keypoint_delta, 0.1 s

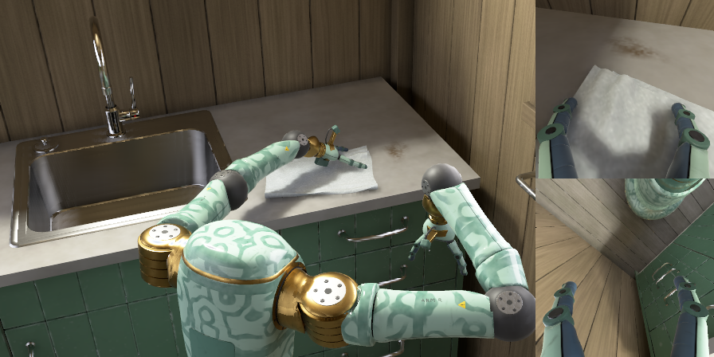R 247 870 1093, 0 100 0, -86 0 51, 83, tips 0 -50 96, 0 49 97. L 145 939 1611, 82 46 34, 38 -1 -92, 83, tips 0 48 96, 0 -47 97. Camera 1856, -4 52 85, 100 7 0

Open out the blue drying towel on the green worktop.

R500500500500500501500500501 L500502500498502504502501496t500497500i500503500
